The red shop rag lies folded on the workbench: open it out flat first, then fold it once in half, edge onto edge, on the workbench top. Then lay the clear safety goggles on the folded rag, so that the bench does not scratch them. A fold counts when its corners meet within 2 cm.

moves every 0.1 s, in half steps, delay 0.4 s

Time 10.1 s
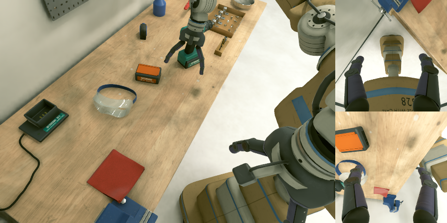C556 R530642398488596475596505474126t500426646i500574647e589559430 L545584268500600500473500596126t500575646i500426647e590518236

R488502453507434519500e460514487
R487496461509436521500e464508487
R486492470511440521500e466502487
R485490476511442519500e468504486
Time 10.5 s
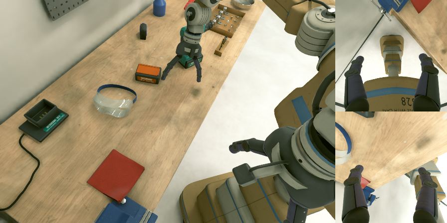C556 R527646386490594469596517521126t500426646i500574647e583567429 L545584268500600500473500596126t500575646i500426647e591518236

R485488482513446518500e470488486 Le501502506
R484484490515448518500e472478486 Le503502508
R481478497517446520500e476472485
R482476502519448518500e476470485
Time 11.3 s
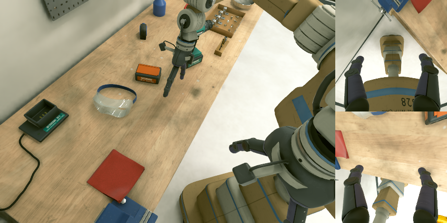C556 R520644377489597477541526588126t500426646i500574647e571566424 L545584268500600500473500596126t500575646i500426647e591517236

R495486507509482507500
R497488506509486505500
R499490504506490503500
hold
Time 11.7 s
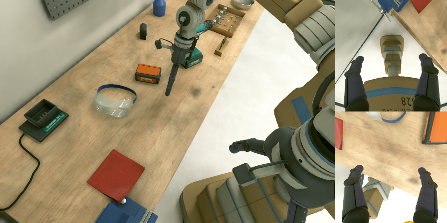C556 R517640379485598484517518597126t500426646i500574647e568561422 L545584268500600500473500596126t500575646i500426647e591518236

R502496500
hold
hold
hold
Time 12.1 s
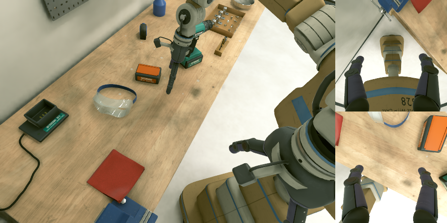C556 R516639381484598488508513599126t500426646i500574647e567559422 L545584268500600500473500596126t500575646i500426647e591518236

hold
R504496497
R506494497
R506492497
R506494497
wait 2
R487498494502500502500t500503500i500497500
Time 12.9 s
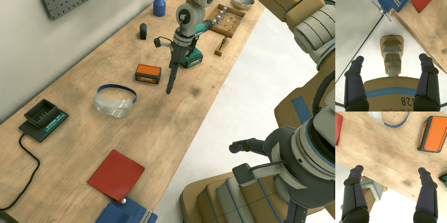C556 R516639381484598488508513599126t500426646i500574647e567559422 L545584268500600500473500596126t500575646i500426647e591518236

R468502488503500504500t500512500i500488500
R443506480505500505500t500512500e448486461
R422508472507500507500t500510499i500490499e434494448
R409510466509500509500t500507500i500490500e427498435
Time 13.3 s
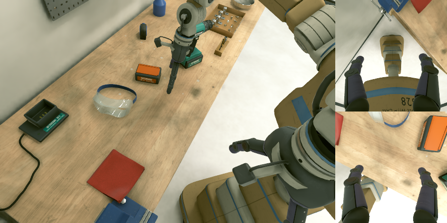C556 R516638381484598488508513599126t500426646i500574647e567559422 L545584268500600500473500596126t500575646i500426647e591518236

R404510465509502509500t500505500i500489500e429496427
R402510465507502509500t500505500i500488500e432496418
R400510465508502511500t500506500i500496500
R405510467510502511500t500507500i500495500
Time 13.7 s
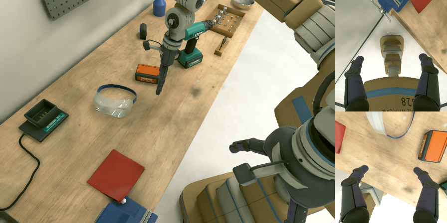C556 R504640377481598492507510599106t500439646i500561647e557556414 L545584268500600500473500596126t500575646i500426647e590518236

R411508470510500511500t500508500
R434504477505500509500t500504500i500485499
R459502483503500508500t500500499i500499500
R481498493t500501500i500502500
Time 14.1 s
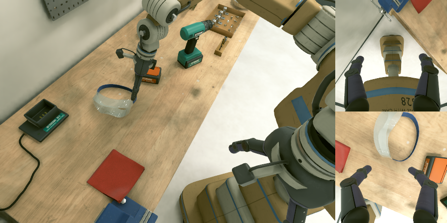C556 R482643370476597498508504600086t500446646i500549647e543556398 L544584268500600500473500596126t500575646i500426647e591518236

L506498499
hold
hold
R499500496501504504500
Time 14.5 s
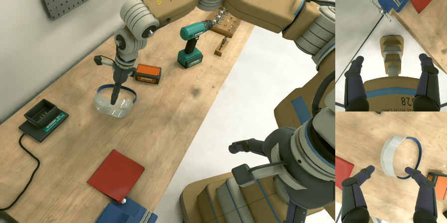C556 R467646365472596502508500600071t500452646i500540646e535559383 L544584268500600500473500596126t500575646i500426647e591518236

R493506495503508506500
R487512492503514510500
R484516490502518516500
R484524490502518516500
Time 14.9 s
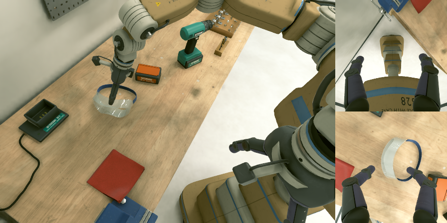C556 R466646365471596502508500600075t500454646i500545647e535559382 L545584268500600500473500596126t500575646i500426647e591518236

R487530492502514514500
R491534495501510510500
R497536496
R502536498
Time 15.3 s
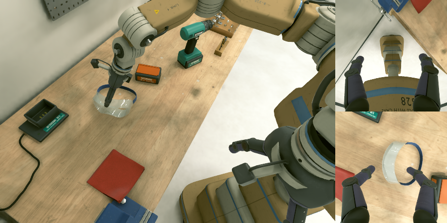C556 R462648364465593507517499598075t500454646i500545647e534562380 L544584268500600500473500596126t500575646i500426647e591518236

R504532499e496534488
R506524497e499530492
R506514499
R504504499
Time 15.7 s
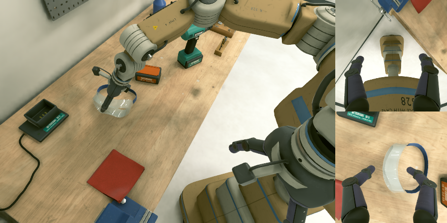C556 R460656363459591511525500597075t500454646i500545647e533567377 L544584268500600500473500596126t500575646i500426647e591518236

hold
hold
Rt500504500i500495500
hold
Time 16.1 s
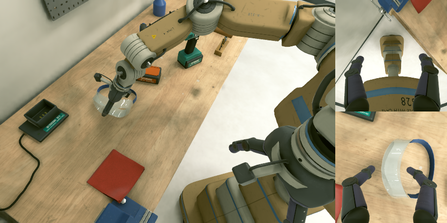C556 R460663363459591511525500597075t500454646i500545647e533572376 L544584268500600500473500596126t500575646i500426647e591517236

Rt500505500i500495500
Rt500505500i500495500
Rt500505500i500495500
Rt500505500i500495500
Rt500505500i500495500
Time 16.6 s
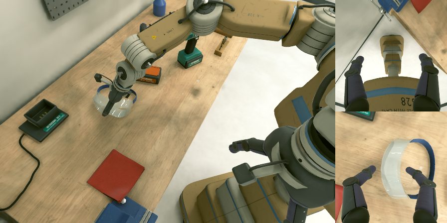C556 R460663363459591511525500597069t500456646i500542647e533573376 L544584268500600500473500596126t500575646i500426647e591518236

Rt500505500i500495500
Rt500505500i500495500
Rt500505500i500495500
Rt500505500i500495500
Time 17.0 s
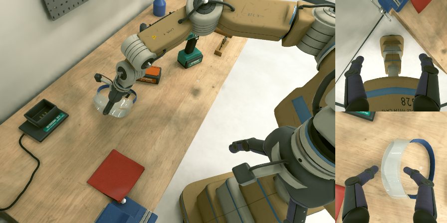C556 R460663363459591511525500597058t500462646i500537647e533573376 L544584268500600500473500596126t500575646i500426647e591518236

Rt500505500i500495500
Rt500506500i500495500
Rt500501500i500495500
Rt500503499i500495499
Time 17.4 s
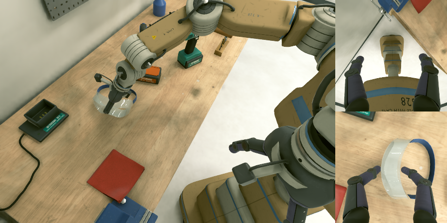C556 R460663363459591511525500597046t500469646i500531647e533573376 L544584268500600500473500596126t500575646i500426647e591518236

Rt500506498i500490497
Rt500510497i500486496
Ri500487496
Rt500510497i500486496
hold
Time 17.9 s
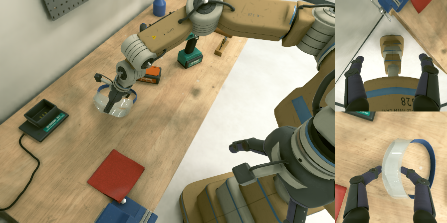C556 R460663363459591511525500597038t500473646i500527647e533573376 L544584268500600500473500596126t500575646i500426647e591518236

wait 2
R506486497
R508474497
R512456496
R517444494
R531444494500504500500
R552452495502510500500
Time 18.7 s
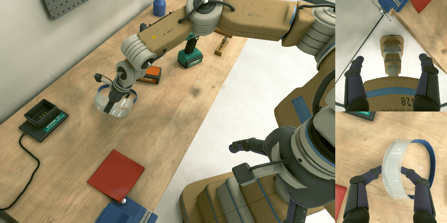C556 R460662363459591511525500597036t500474646i500526646e533572376 L544584268500600500473500596126t500575646i500426647e591518236

R576466494502514500500
R594480493500518498500
R606488493500520498500
R612490493500522498500
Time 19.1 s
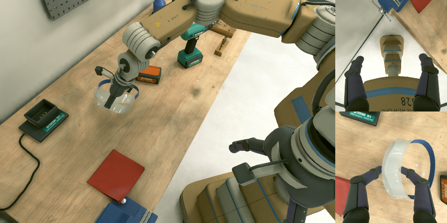C556 R463653362459590511526500597036t500474646i500526646e534565381 L544584268500600500473500596126t500575646i500426647e591517236

R610492493502522498500e502478498
R606494495502522498500e498464484
R602496508502518498500e500462486
R600500521502514498500e506468501
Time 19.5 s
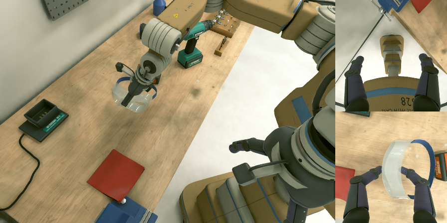C556 R481648361460590516537500593036t500474646i500526646e537562389 L544584268500600500473500596126t500575646i500426647e591518236

R592508540502510498500e511490519
R584514555e518506540
R577514560
R575516562
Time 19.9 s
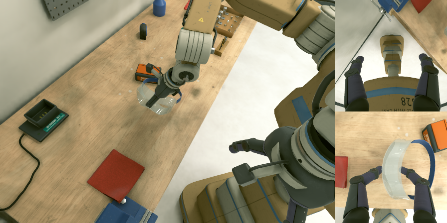C556 R503647361462590521550501587036t500474646i500526646e538555389 L544584268500600500473500596126t500575646i500426647e590518236

R570518557
R559520546
R541524533
R525528519
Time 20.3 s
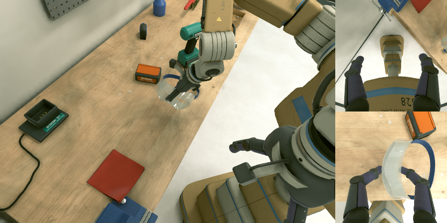C556 R520650371463590523553500585036t500474646i500526646e542555396 L545584268500600500473500596126t500575646i500426647e590518236

R511532509
R506530499
R504522497
R504512497
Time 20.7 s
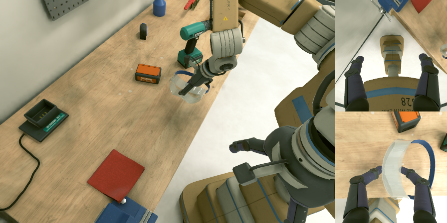C556 R532655381464590523553500584036t500474646i500526646e548561406 L545584268500600500473500596126t500575646i500426647e590518236

hold
R504498497
hold
hold
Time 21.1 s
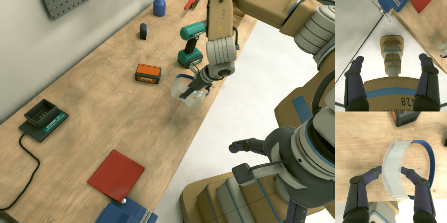C556 R533662383464590524554499584036t500474646i500526646e548566406 L544584268500600500473500596126t500575646i500426647e590518236

Rt500505499i500493498
Rt500499500i500499500
Rt500498500i500502500
Rt500496500i500504500
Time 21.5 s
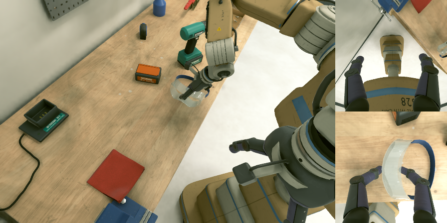C556 R534663383464590523554499584036t500474646i500526646e548567407 L545584268500600500473500596126t500575646i500426647e590518236

Rt500490500i500510500
Rt500485500i500515500
hold
Rt500494500
hold
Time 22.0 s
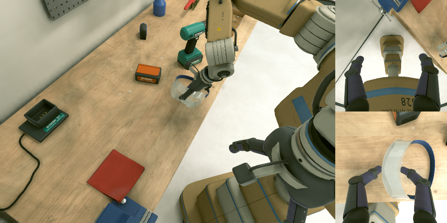C556 R534663383464590523554499584043t500470646i500529647e548567407 L545584268500600500473500596126t500575646i500426647e590518236

Ri500501500
hold
hold
R502484498
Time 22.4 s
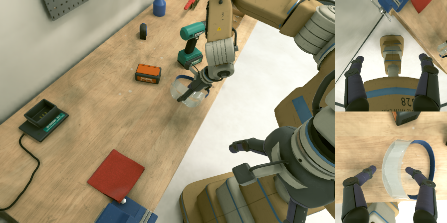C556 R534663383464590523554499584070t500456646i500543647e548567407 L544584268500600500473500596126t500575646i500426647e590518236

R502470498
R504456497
R503448495500500500500e509458505
R495444491498500498500t500501500i500499500e505426489
R485440480497500494500t500504500i500494500e503414479
R475438463497498490500t500501500i500499500e506426483
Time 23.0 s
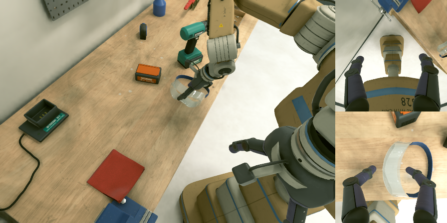C556 R533659383464590523554500584070t500456646i500543647e549565407 L544584268500600500473500596126t500575646i500426647e590518236

R460448445494494487500t500504500i500494500e500464484
R448462428492494483500t500502500i500498500e487484478
R441472421490494485500t500503500i500496500e476482459
R438480420492494489500t500501500i500500499
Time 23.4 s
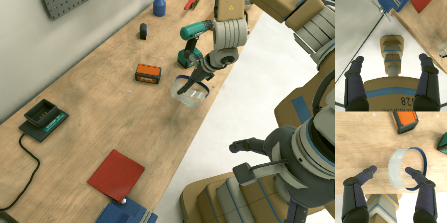C556 R531647380466592521553500585065t500459646i500540647e550552406 L545584268500600500473500596126t500575646i500426647e591518236

R438484416i500501500
R440490415498496500500i500501500
R440492417498496502500
R438494420501496504500
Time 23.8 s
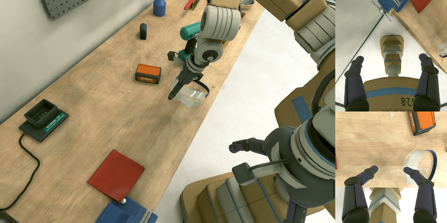C556 R519640365475596514549500587059t500461646i500537647e547545399 L544584268500600500473500596126t500575646i500426647e590518236

R438496418501496504500
R438496418501496506500
R438494416501496506500
R440494417501496506500
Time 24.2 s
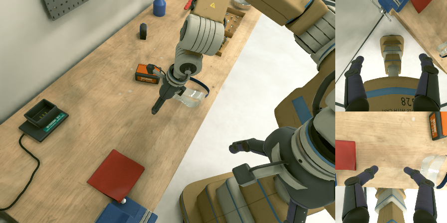C556 R505639348477596513547500588060t500461646i500538647e539543383 L544584268500600500473500596126t500575646i500426647e591518236

R438494418501496504500
R439494422501496506500
R441494423501496506500
R451496434501496504500
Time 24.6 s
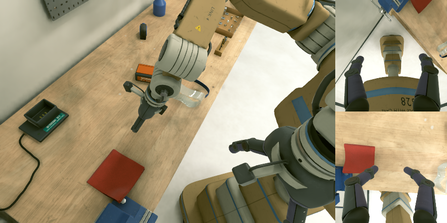C556 R491639330474596513544500590060t500461646i500538647e534545364 L544584268500600500473500596126t500575646i500426647e591518237

R465496452501498504500e517550419
R480496472501498504500e514544444
R492496489e508524471
Re503510490
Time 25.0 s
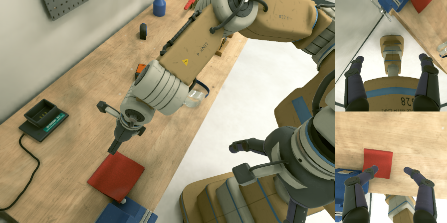C556 R478638314473595513542500591060t500461646i500538647e535551342 L544584268500600500473500596126t500575646i500426647e591518237

hold
hold
hold
R506498501
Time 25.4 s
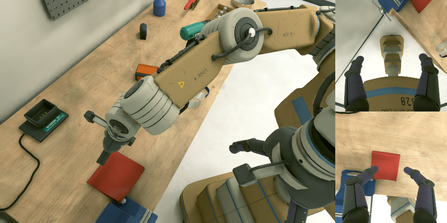C556 R473638308471595513541500591060t500461646i500538647e537558330 L545584268500600500473500596126t500575646i500426647e591518237

R506498503
hold
R506496503
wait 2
R506498501
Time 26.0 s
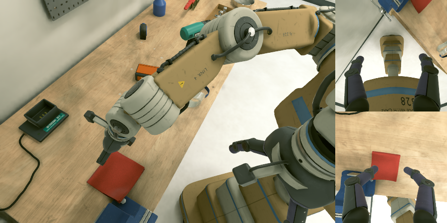C556 R473638308471595513541500591060t500461646i500538647e537558330 L544584268500600500473500596126t500575646i500426647e591518237

R506504501 L504506497
R506518501e499526496 L504518497e504514497
R504532501e499542496 L504534499e508526497
R504546501e499552496 L506548499e505536493
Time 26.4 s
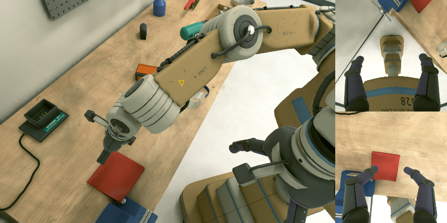C556 R473638309471595513541500591060t500461646i500538647e537558331 L545584268500600500473500596126t500575646i500426647e591518237

R504544501e499548496 L506546497e501538494
R506542501e499548496 L504542497e501540496
R506538501e500546498 L504538497e502540500
R506538501e499546496 L504538499e502540500
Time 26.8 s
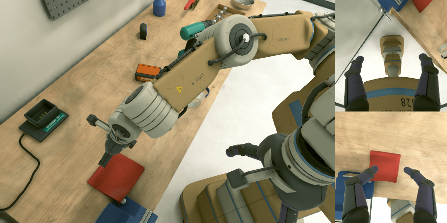C556 R473644309471595513541500591060t500461646i500538647e537562331 L545590268500600500473500596126t500575646i500426647e591520236

R504536501e499544496 L504538499e502538500
R506538501e499546496 L504540499e502538500
R506534501e499542496 L504536499e504536501
R504528501e499538496 L504528499e509534505
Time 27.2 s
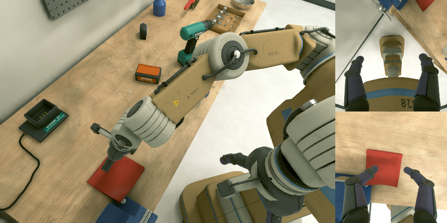C556 R474653309471595513541500591060t500461646i500538647e536571331 L545599268500600500473500596126t500575646i500426647e592528235

R504514501e501528496 L504514497e509524507
Le505510503
L504498499
hold
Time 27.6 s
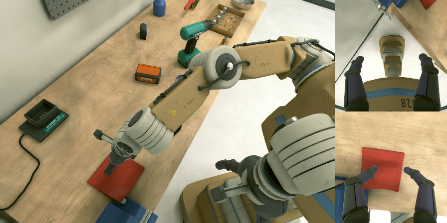C556 R474662309471595513541500591060t500461646i500538647e536579332 L545608268500600500473500596126t500575646i500426647e593535235

hold
R504498499t500501500i500499500
R504502497500498502500t500502500i500497500
R503506495501494504500t500506499i500491499
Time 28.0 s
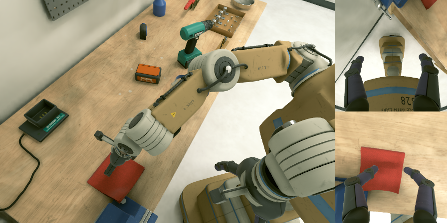C556 R474663309471595513541500591060t500461646i500538647e536582332 L545609268500600500473500596126t500575646i500426647e595538235

R503514490501488506500t500502500i500498500
R502520486503486506500t500505499i500493499
R502524486503484508500t500500501i500501500e498524498
R502522486501484508500e495524507
